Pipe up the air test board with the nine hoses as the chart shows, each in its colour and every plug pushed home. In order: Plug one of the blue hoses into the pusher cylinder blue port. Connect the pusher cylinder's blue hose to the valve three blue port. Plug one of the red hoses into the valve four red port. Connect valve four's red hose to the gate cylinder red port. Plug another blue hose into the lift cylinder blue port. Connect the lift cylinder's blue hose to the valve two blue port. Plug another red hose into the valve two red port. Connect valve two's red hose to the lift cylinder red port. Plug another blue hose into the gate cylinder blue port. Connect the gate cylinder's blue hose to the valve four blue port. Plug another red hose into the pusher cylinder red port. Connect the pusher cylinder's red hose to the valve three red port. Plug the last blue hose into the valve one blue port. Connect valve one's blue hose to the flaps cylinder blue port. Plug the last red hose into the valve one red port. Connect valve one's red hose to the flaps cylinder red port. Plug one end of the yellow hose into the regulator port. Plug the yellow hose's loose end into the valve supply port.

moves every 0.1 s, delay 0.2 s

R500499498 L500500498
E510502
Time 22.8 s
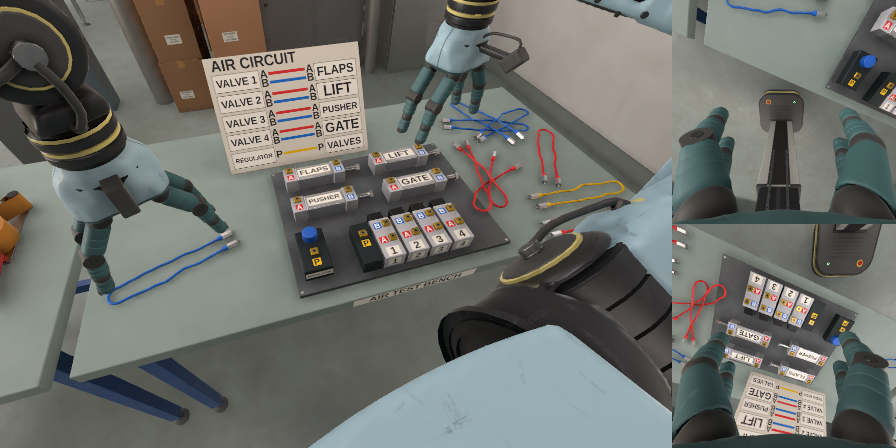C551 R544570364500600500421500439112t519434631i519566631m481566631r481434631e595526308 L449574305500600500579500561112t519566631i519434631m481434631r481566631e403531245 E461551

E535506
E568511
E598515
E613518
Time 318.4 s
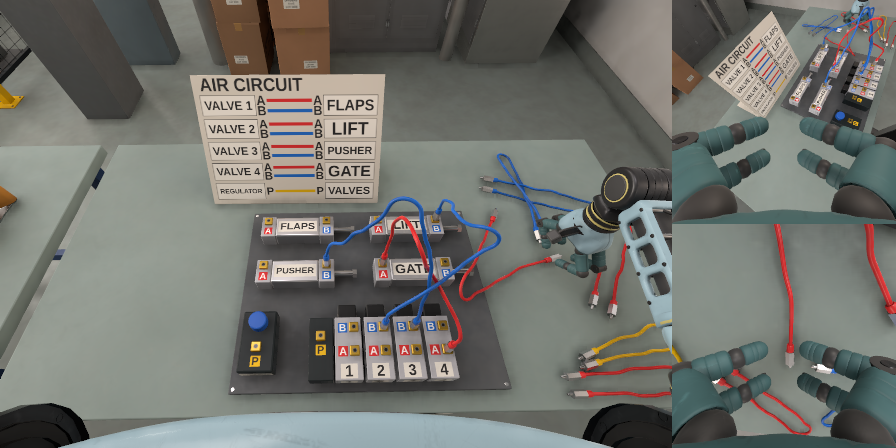C558 R618650326501600500474500597027t519479609i519521609m481521609r481479609e606597250 L406559317560566544549513414026t519521609i519479609m481479609r481521609e378531216 E500557

R499521504500501501500
R499521502
R500520501
R500517499
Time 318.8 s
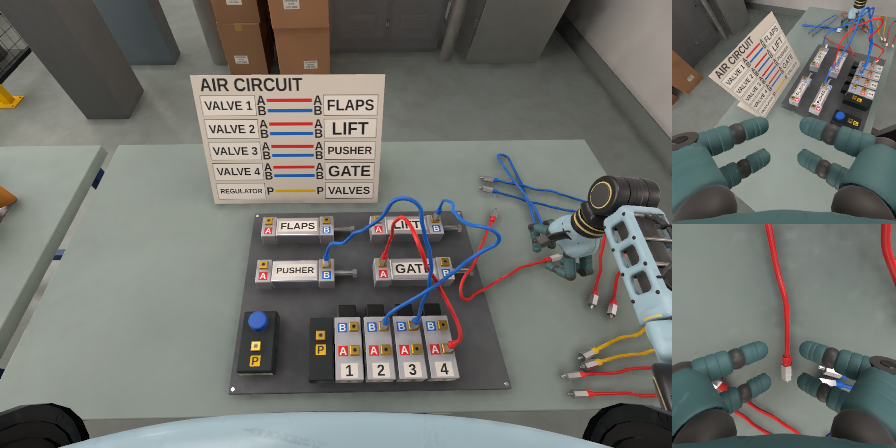C558 R618658328499600499476501597027t519479609i519521609m481521609r481479609e604598253 L406559317560566544549513414026t519521609i519479609m481479609r481521609e378531216 E500557

R500513499
R500509499
R500507499
R500506499
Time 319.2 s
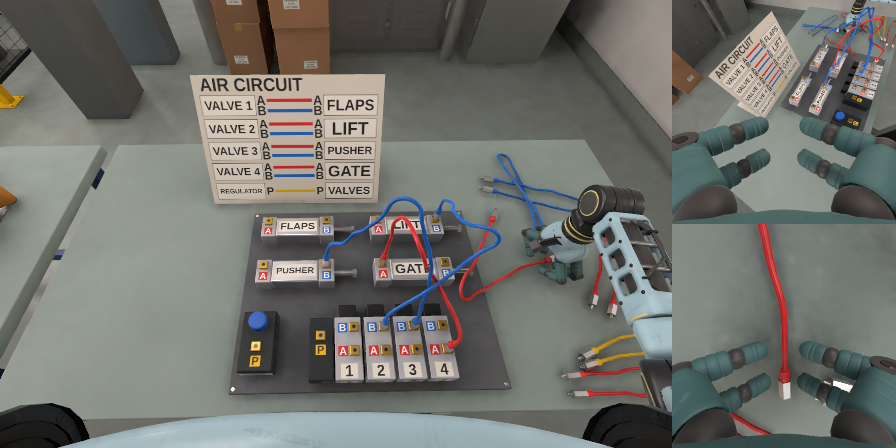C558 R618664328499600499476501597027t519479609i519521609m481521609r481479609e602600254 L406559317560566544549513414026t519521609i519479609m481479609r481521609e378531216 E500557

R500506499
hold
R500503499
Rm500501501r500499501
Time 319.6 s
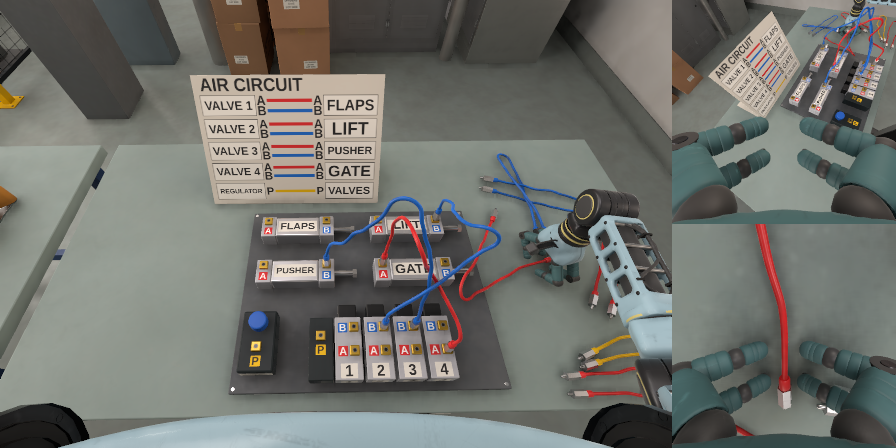C558 R618667328499600499476500597026t519479609i519521609m481520609r481479609e602600255 L406559317560566544549513414026t519521609i519479609m481479609r481521609e379531216 E500557

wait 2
R500504499t500505501i500496501m500496501r500504501
R500505499
Rt500505500i500495500m500496500r500504500
R501505498t500505500i500495500m500496500r500505500
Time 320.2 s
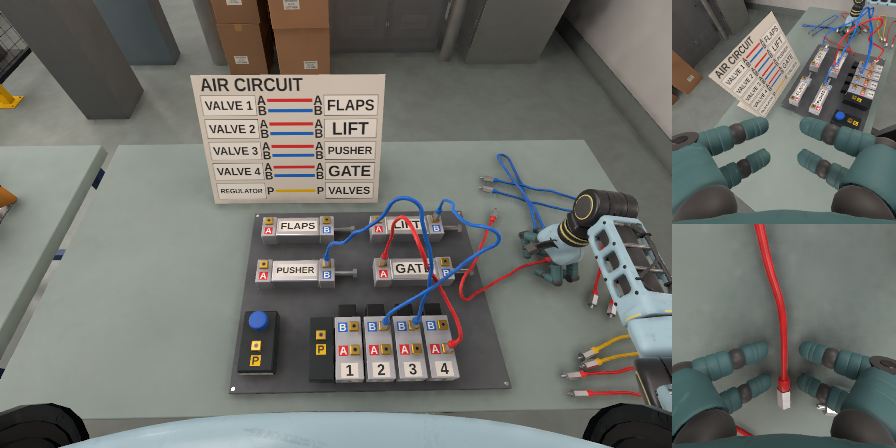C558 R618667329499600500476500597024t519480609i519520609m481520608r481480609e602600255 L406559317560566544549513414026t519521609i519479609m481479609r481521609e379531217 E500557

Rt500505501i500496501m500496501
Rt500504501i500496501m500496501r500504501
Rt500504501i500496501m500496501r500504501
Rt500504501i500496501m500501501r500499501
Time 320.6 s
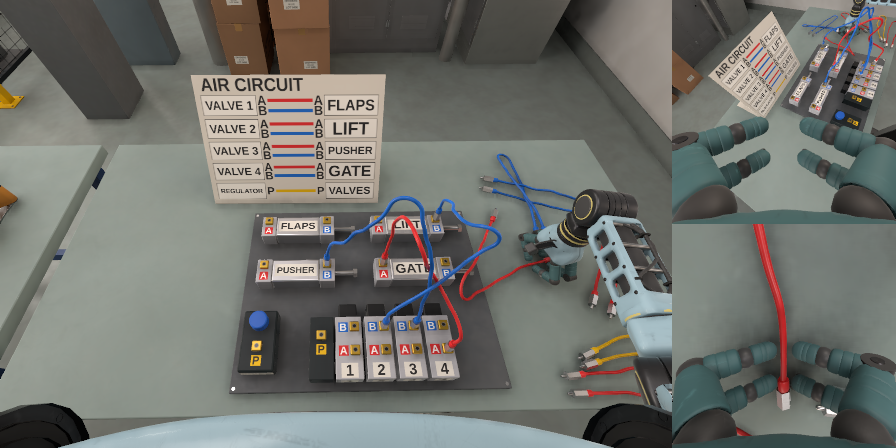C558 R618667329499600500476500597011t519487608i519514608m481514608r481486608e602600255 L406559317560566544549513414026t519521609i519479609m481479609r481521609e379531217 E500557

Rt500504501i500496501
Rt500505501i500495501
Rt500500501i500499500r500500501
Rt500503497i500495496m500494497r500506497
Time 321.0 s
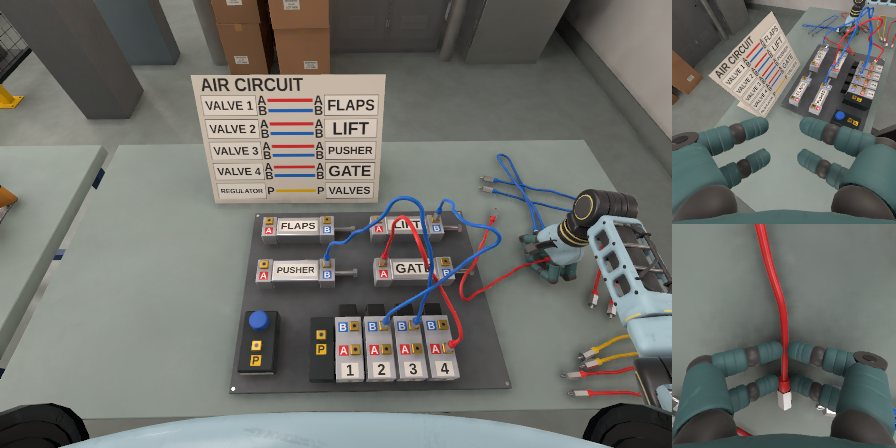C558 R618667329499600500476500597003t519492609i519510609m481513608r481487608e602600255 L406559317560566544549513414026t519521609i519479609m481479609r481521609e379531217 E500557

Rt500506494i500489492m500488493r500512493
Rt500509493i500486489m500486490r500514490
hold
Rm500488491r500512491
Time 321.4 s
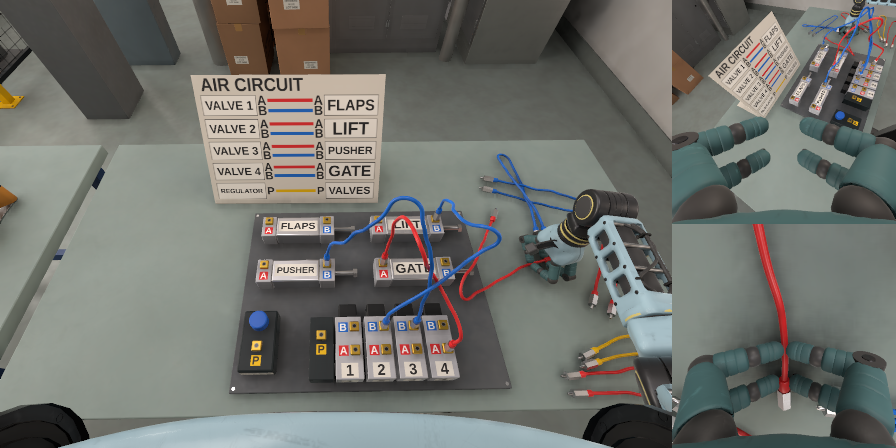C558 R618667329499600500476500597001t519492608i519509608m481511608r481489608e602600255 L406559317560566544549513414026t519521609i519479609m481479609r481521609e379531217 E500557

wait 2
R500498499
R500492500500500501500
R500481500504501503500
R500470501508501506500
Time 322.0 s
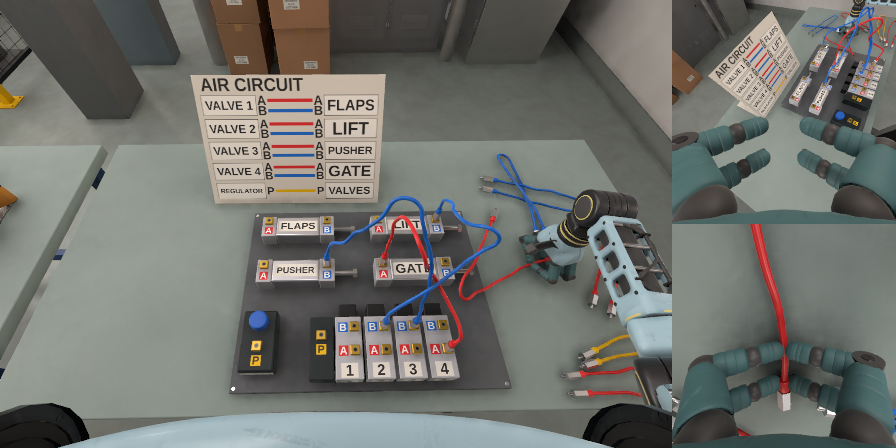C558 R618667329499600500476500597000t519493608i519509608m481511607r481489607e602600255 L406559317560566544549513414026t519521609i519479609m481479609r481521609e379531217 E500557

R499456501516501511500
R497445501522500514500
R497436501526500515500
R496433501527499515500
